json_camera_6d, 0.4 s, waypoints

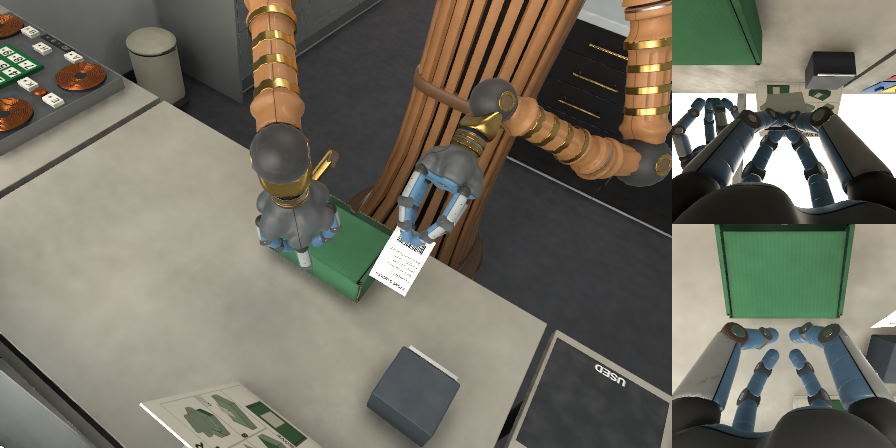R -62 35 879, 4 45 89, 18 87 -45, 30, tips 0 -25 179, 24 0 179, 0 25 179, -24 0 179. L 140 24 848, -50 87 4, 77 42 47, 2, tips 0 10 177, 8 -1 177, -2 -11 176, -12 0 174. Base. Camera 871, 10 -62 -78
{"right": {"position": [-0.062, 0.035, 0.879], "rotation": [0.982, -0.183, 0.046, 0.183, 0.872, -0.454], "gripper": 0.030, "thumb": [0.000, -0.025, 0.179], "index": [0.024, 0.000, 0.179], "middle": [0.000, 0.025, 0.179], "ring": [-0.024, 0.000, 0.179]}, "left": {"position": [0.140, 0.024, 0.848], "rotation": [-0.394, -0.267, 0.879, 0.771, 0.425, 0.475], "gripper": 0.002, "thumb": [0.000, 0.010, 0.177], "index": [0.008, -0.001, 0.177], "middle": [-0.002, -0.011, 0.176], "ring": [-0.012, 0.000, 0.174]}, "base": [0.000, 0.000, 0.000]}

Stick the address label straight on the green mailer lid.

{"right": {"position": [-0.062, 0.035, 0.879], "rotation": [0.982, -0.182, 0.046, 0.183, 0.872, -0.455], "gripper": 0.030, "thumb": [0.000, -0.024, 0.179], "index": [0.025, 0.000, 0.179], "middle": [0.000, 0.024, 0.179], "ring": [-0.025, 0.000, 0.179]}, "left": {"position": [0.099, -0.028, 0.896], "rotation": [-0.421, -0.221, 0.880, 0.742, 0.473, 0.474], "gripper": 0.000, "thumb": [0.000, 0.000, 0.171], "index": [-0.010, 0.000, 0.165], "middle": [0.000, 0.002, 0.168], "ring": [-0.002, 0.000, 0.168]}, "base": [0.000, 0.000, 0.000]}
